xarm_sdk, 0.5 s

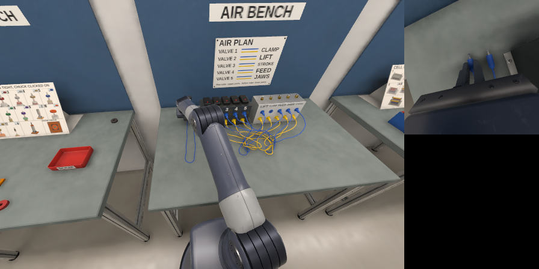R 792 158 16, 50 -3 -87, -6 -100 0, 12. Base. Camera 22 145 657, 69 -8 -72, -11 -99 0
arm.set_servo_cartesian([791.8, 158.4, 16.1, 179.8, -29.9, -3.6])
arm.set_gripper_position(93)
base.move(0.0, 0.0, 0.0)

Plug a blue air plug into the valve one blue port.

arm.set_servo_cartesian([724.2, 158.6, 65.6, 179.8, -30.0, -3.4])
arm.set_gripper_position(0)
base.move(0.0, 0.1, 0.0)
